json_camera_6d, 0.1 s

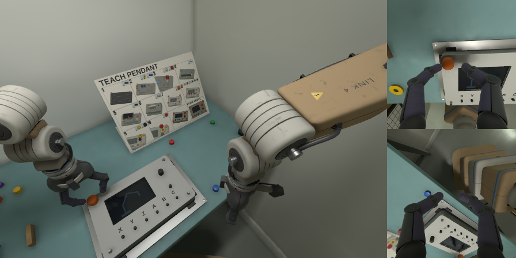R 99 204 446, 0 70 72, -24 70 -68, 32, tips 0 -25 146, 0 24 147. L -296 192 486, 0 70 72, 80 -43 42, 40, tips 0 29 146, 0 -27 148. Base. Camera 563, 0 -69 -72
{"right": {"position": [0.099, 0.204, 0.446], "rotation": [0.971, 0.171, -0.164, -0.237, 0.698, -0.676], "gripper": 0.032, "thumb": [0.000, -0.025, 0.146], "index": [0.000, 0.024, 0.147]}, "left": {"position": [-0.296, 0.192, 0.486], "rotation": [-0.602, -0.575, 0.553, 0.798, -0.430, 0.422], "gripper": 0.040, "thumb": [0.000, 0.029, 0.146], "index": [0.000, -0.027, 0.148]}, "base": [0.000, 0.000, 0.000]}

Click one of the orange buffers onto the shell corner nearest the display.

{"right": {"position": [0.098, 0.204, 0.445], "rotation": [0.972, 0.171, -0.163, -0.237, 0.699, -0.675], "gripper": 0.032, "thumb": [0.000, -0.024, 0.146], "index": [0.000, 0.024, 0.147]}, "left": {"position": [-0.302, 0.206, 0.492], "rotation": [-0.602, -0.576, 0.553, 0.798, -0.433, 0.419], "gripper": 0.040, "thumb": [0.000, 0.029, 0.146], "index": [0.000, -0.028, 0.147]}, "base": [0.000, 0.000, 0.000]}
